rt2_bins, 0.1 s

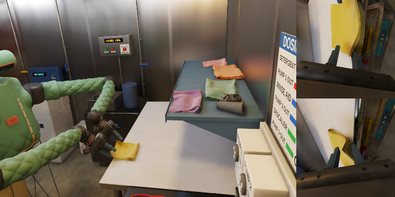R 727 7 934, 72 25 -64, -61 -21 -77, 33. L 721 131 935, 77 -16 -61, -60 13 -79, 33. Base. Camera 1284 -1011 1646, -29 89 -34, 96 28 -8

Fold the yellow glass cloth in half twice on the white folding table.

0 127 128 128 128 128 128 186 128 128 128 128 128 128 188 128 128 128
